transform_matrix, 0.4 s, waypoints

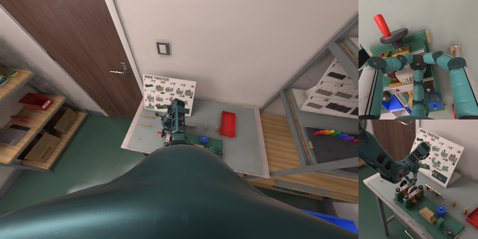R 471 97 125, 0 0 -100, 57 -82 0, 21, tips 0 -19 151, 16 9 151, -17 10 151. Base. Camera 99 5 912, 50 3 -87, 7 -100 0
matrix: 0.819 0.574 0.000 0.471 0.574 -0.819 -0.002 0.097 -0.001 0.002 -1.000 0.125; gripper: 0.021; thumb: 0.000 -0.019 0.151; index: 0.016 0.009 0.151; middle: -0.017 0.010 0.151
base: 0.000 0.000 0.000

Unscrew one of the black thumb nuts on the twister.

matrix: 0.822 0.569 -0.003 0.469 0.569 -0.822 -0.004 0.096 -0.005 0.002 -1.000 0.127; gripper: 0.025; thumb: 0.000 -0.021 0.151; index: 0.017 0.009 0.152; middle: -0.018 0.011 0.151
